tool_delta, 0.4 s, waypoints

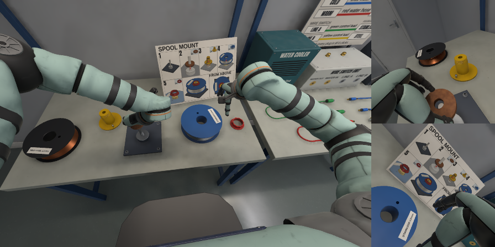R 148 400 370, 0 100 0, -13 0 99, 81, tips 13 -10 103, 18 89 104, 3 90 105. L -196 477 331, -12 91 40, 96 1 29, 35, tips 13 -6 105, 13 -70 105, 5 -38 53. Base. Camera 612, 1 82 57, 100 -1 0

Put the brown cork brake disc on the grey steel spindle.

R500500500t500500500 L490500521500500500485t500490500i501509499m500500500 B500500500
